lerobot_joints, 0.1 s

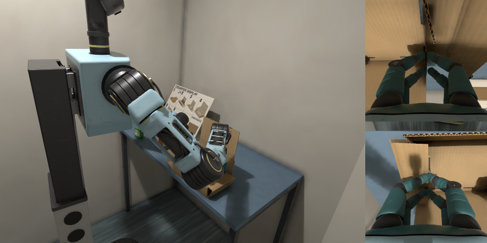R joints 32 36 -51 95 44 -87 -54, 461 -185 869, 7 1 -100, -12 99 1, 0, tips 19 -2 128, 19 7 131, -19 4 131, -19 -5 130. L joints 38 17 -72 90 22 -81 -19, 465 23 856, 35 1 -94, -7 100 -1, 2, tips 19 9 130, 19 -9 131, -19 -7 130, -19 11 130. Torso joints 810. Base. Camera -121 -760 1457, 51 76 -39, 84 -54 6
{"right_j1.pos": 31.5, "right_j2.pos": 36.1, "right_j3.pos": -50.8, "right_j4.pos": 95.2, "right_j5.pos": 44.1, "right_j6.pos": -86.7, "right_j7.pos": -53.9, "right_grip.pos": 0, "right_thumb_x.pos": 18.9, "right_thumb_y.pos": -1.5, "right_thumb_z.pos": 127.5, "right_index_x.pos": 18.6, "right_index_y.pos": 6.8, "right_index_z.pos": 131.4, "right_middle_x.pos": -18.6, "right_middle_y.pos": 4.2, "right_middle_z.pos": 130.7, "right_ring_x.pos": -18.6, "right_ring_y.pos": -4.9, "right_ring_z.pos": 130.2, "left_j1.pos": 38.1, "left_j2.pos": 16.5, "left_j3.pos": -71.8, "left_j4.pos": 89.7, "left_j5.pos": 21.9, "left_j6.pos": -81.1, "left_j7.pos": -18.7, "left_grip.pos": 1, "left_thumb_x.pos": 18.9, "left_thumb_y.pos": 8.6, "left_thumb_z.pos": 129.5, "left_index_x.pos": 18.6, "left_index_y.pos": -9.2, "left_index_z.pos": 130.7, "left_middle_x.pos": -18.6, "left_middle_y.pos": -7.0, "left_middle_z.pos": 129.9, "left_ring_x.pos": -18.6, "left_ring_y.pos": 10.8, "left_ring_z.pos": 130.0, "t1.pos": 810.2, "forward.pos": 0.0, "left.pos": 0.0, "turn_left.pos": 0.0}

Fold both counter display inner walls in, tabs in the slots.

{"right_j1.pos": 31.2, "right_j2.pos": 36.1, "right_j3.pos": -51.1, "right_j4.pos": 94.4, "right_j5.pos": 43.7, "right_j6.pos": -85.8, "right_j7.pos": -54.3, "right_grip.pos": 0, "right_thumb_x.pos": 18.9, "right_thumb_y.pos": 21.0, "right_thumb_z.pos": 112.1, "right_index_x.pos": 18.6, "right_index_y.pos": -35.2, "right_index_z.pos": 94.9, "right_middle_x.pos": -18.6, "right_middle_y.pos": -35.8, "right_middle_z.pos": 95.2, "right_ring_x.pos": -18.6, "right_ring_y.pos": 34.1, "right_ring_z.pos": 96.2, "left_j1.pos": 37.9, "left_j2.pos": 24.2, "left_j3.pos": -64.4, "left_j4.pos": 100.9, "left_j5.pos": 36.9, "left_j6.pos": -85.9, "left_j7.pos": -21.1, "left_grip.pos": 13, "left_thumb_x.pos": 18.9, "left_thumb_y.pos": 15.5, "left_thumb_z.pos": 130.0, "left_index_x.pos": 18.6, "left_index_y.pos": -16.7, "left_index_z.pos": 130.6, "left_middle_x.pos": -18.6, "left_middle_y.pos": -16.0, "left_middle_z.pos": 130.4, "left_ring_x.pos": -18.6, "left_ring_y.pos": 16.3, "left_ring_z.pos": 130.4, "t1.pos": 810.5, "forward.pos": -0.1, "left.pos": -0.1, "turn_left.pos": 0.0}
